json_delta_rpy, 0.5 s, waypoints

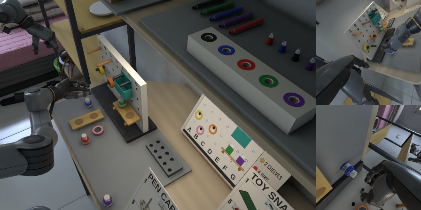R 584 179 103, 95 -18 -25, 12 96 -24, 27, tips 17 25 124, 25 69 125, 6 68 124, -13 40 67. L 493 399 185, 0 0 -100, -87 50 0, 71, tips 17 13 122, 29 -105 124, 6 -44 75, -13 -40 66. Camera 476 -727 921, 30 62 -73, 90 -44 0

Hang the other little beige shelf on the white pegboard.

{"right": {"position": {"x": -25.0, "y": -30.6, "z": 26.0}, "rotation": {"roll": -0.4, "pitch": 26.4, "yaw": -12.0}, "thumb": {"thumb_x": -0.2, "thumb_y": -0.2, "thumb_z": 0.0}, "index": {"index_x": -0.3, "index_y": -0.4, "index_z": 0.1}, "ring": {"ring_x": -0.2, "ring_y": 0.0, "ring_z": 0.1}}, "left": {"position": {"x": 0.1, "y": -0.3, "z": 0.2}, "thumb": {"thumb_x": -0.2, "thumb_y": 0.4, "thumb_z": 0.2}, "index": {"index_x": -0.4, "index_y": 0.3, "index_z": 0.4}, "middle": {"middle_x": 0.0, "middle_y": 0.0, "middle_z": -0.7}, "ring": {"ring_x": 0.0, "ring_y": 0.0, "ring_z": -0.1}}}
